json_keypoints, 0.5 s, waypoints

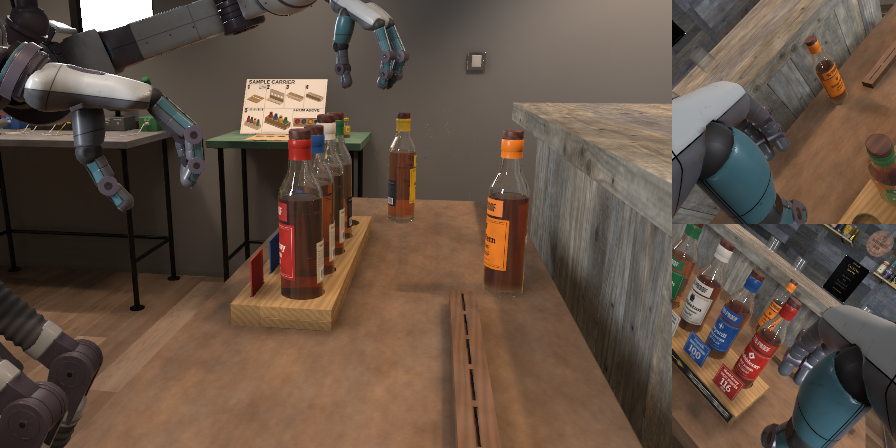R 539 -520 197, 33 8 -94, 91 24 34, 60, tips 21 18 153, 30 98 155, 6 98 155. L 810 -61 311, 1 1 -100, -85 53 0, 60, tips 22 -18 153, 30 -98 154, 6 -99 155. Camera 765 -1247 335, -1 97 -25, 100 1 0
{"right": {"points": [499.9, -530.3, 310.4, 503.0, -529.8, 183.9, 575.7, -510.5, 211.1], "thumb": [21.1, 17.9, 152.9], "index": [29.8, 98.2, 154.6], "middle": [5.6, 98.3, 154.8]}, "left": {"points": [808.3, -62.1, 430.6, 775.8, -39.1, 310.5, 843.8, -82.0, 310.8], "thumb": [21.6, -17.5, 152.9], "index": [29.8, -98.0, 154.5], "middle": [5.7, -98.7, 154.6]}}

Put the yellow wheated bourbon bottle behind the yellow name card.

{"right": {"points": [500.1, -529.8, 310.5, 503.1, -529.4, 184.1, 576.0, -510.1, 211.2], "thumb": [21.2, 17.5, 153.0], "index": [30.0, 98.6, 154.6]}, "left": {"points": [847.1, 7.4, 425.4, 832.3, 44.7, 305.4, 863.3, -29.5, 305.5], "thumb": [21.7, -17.3, 152.9], "index": [29.4, -97.8, 154.5], "middle": [5.6, -98.7, 154.6]}}
